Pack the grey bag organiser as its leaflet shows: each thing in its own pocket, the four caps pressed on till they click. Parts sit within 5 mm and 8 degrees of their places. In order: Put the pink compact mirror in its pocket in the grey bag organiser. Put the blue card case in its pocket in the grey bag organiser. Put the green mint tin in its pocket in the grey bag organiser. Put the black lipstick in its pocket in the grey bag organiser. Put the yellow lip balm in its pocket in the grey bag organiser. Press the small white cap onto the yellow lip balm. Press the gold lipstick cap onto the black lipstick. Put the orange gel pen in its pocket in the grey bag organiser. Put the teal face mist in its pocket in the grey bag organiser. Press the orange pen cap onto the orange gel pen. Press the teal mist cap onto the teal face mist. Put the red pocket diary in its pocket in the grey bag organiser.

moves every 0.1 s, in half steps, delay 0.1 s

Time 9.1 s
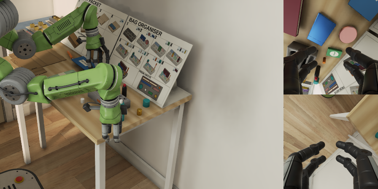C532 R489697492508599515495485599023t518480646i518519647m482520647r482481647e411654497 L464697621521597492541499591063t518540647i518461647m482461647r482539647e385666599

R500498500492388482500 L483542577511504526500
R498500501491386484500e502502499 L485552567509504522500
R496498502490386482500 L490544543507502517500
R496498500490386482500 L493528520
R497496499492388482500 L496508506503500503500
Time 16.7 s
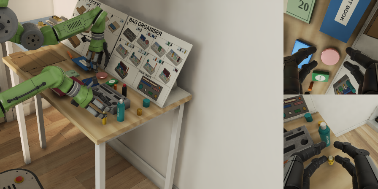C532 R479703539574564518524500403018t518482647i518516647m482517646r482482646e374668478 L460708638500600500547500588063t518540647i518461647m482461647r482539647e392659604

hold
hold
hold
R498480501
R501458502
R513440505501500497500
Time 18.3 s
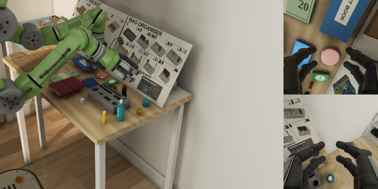C532 R505665549580558517521500402023t518480646i518519647m482520646r482480646e399667499 L460708638500600500547500588063t518540647i518461647m482461647r482539647e392659604

R505496502
hold
R497498499
L497502499
Re510516509 L497514499e500498500
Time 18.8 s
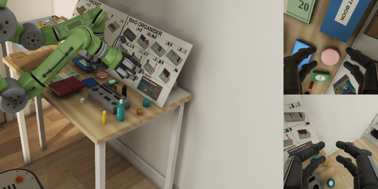C532 R507664549580557517521500402023t518480646i518519647m482520646r482480646e401667501 L460708638500600500547500588063t518540647i518461647m482461647r482539647e392659604

L497528499
L497536499
L497534499
L497526499499500498500
L497518499
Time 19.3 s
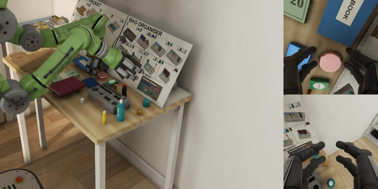C532 R507664549580557517521500402023t518480646i518519647m482520646r482480646e402669502 L460715638500600500547500588063t518540647i518461647m482461647r482539647e391660604

L500512500
L499510498
hold
L497506499
L497506499
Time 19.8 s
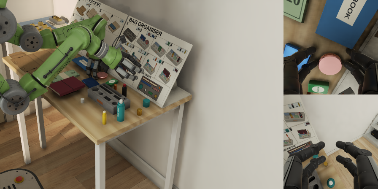C532 R507664549580557517521500402023t518480646i518519647m482520646r482480646e402669502 L460717638501600500547500588063t518540647i518461646m482461647r482539647e391661604

Lm500499500r500501500
Lt500497500i500503500m500503500r500497500
L497504499t500491500i500508500m500508500r500492500
L497502497t500498500i500502500m500502500r500498500
Lt500496499i500509499m500508499r500491499
L496502500t500492498i500513498m500513498r500486498
Lt500491498i500514498m500514498r500485498
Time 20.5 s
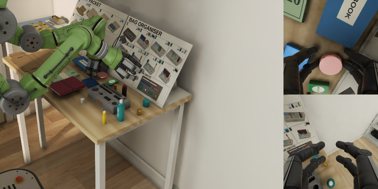C532 R507664549580557517521500402023t518480646i518519647m482520646r482480646e402669502 L460717637501600500547500588051t518534646i518467646m482465646r482535646e391661604

Lr500486498
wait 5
L497500499
L497496499
L497488499
L497474499
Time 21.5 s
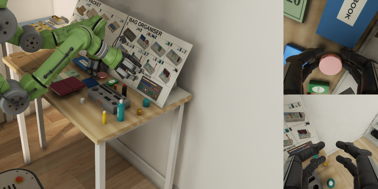C532 R507664549580557517521500402023t518480646i518519647m482520646r482480646e402669502 L460717638501600500547500588032t518526645i518478644m482466646r482534646e390661604

L499464498
L500458500
L500458500
L498472501
hold
